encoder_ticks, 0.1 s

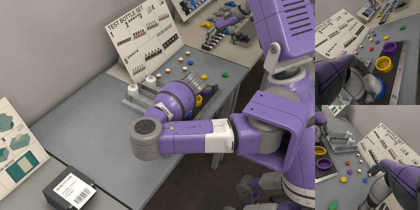R joints 88 91 -49 116 98 -62 -5, 449 -344 162, 0 0 -100, 87 50 0, 96, tips 15 -12 123, 24 105 124, 6 106 125, -10 40 66. L joints 112 41 -93 132 -129 67 -121, 416 9 65, 0 0 -100, -77 64 0, 42, tips 15 -17 124, 24 -75 125, 6 -74 125, -10 -43 56. Torso joints 400. Base. Camera -17 792 922, 42 -58 -70, -81 -58 -1
3051,3081,1487,3366,3158,1340,1992,96,15,-12,123,24,105,124,6,106,125,-10,40,66,3327,2515,994,3553,582,2805,669,42,15,-17,124,24,-75,125,6,-74,125,-10,-43,56,400,0,0,2048

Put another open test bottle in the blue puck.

3051,3081,1487,3366,3158,1340,1992,96,15,-12,123,24,105,124,5,106,125,-10,40,66,3348,2513,1010,3550,617,2813,660,65,15,-4,124,24,-88,125,6,-88,125,-10,-41,62,400,0,0,2048
